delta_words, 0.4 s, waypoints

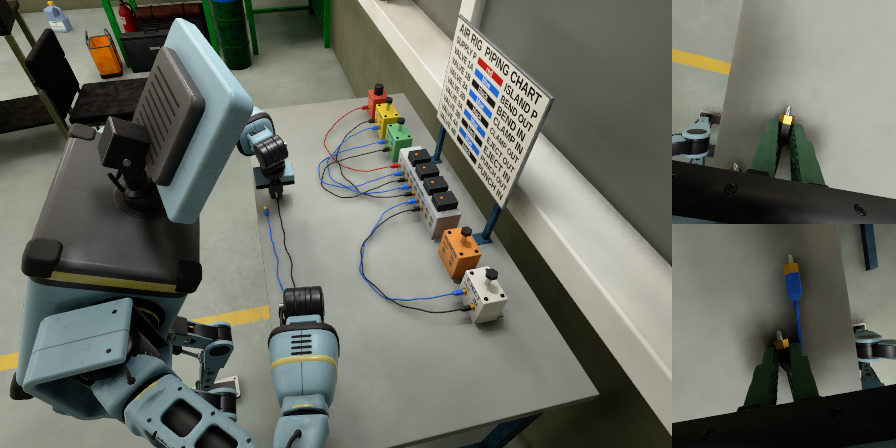R -45 844 333, 5 97 -25, -97 -1 -23, 14. L -181 846 900, -6 97 25, 97 0 23, 14. Base. Camera 861, 0 74 67, 100 0 0

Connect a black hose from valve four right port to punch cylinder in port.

R right 10 up 66 away 14 ccw 11 close 14 L right 14 up 70 near 9 cw 11 close 14 B500500500
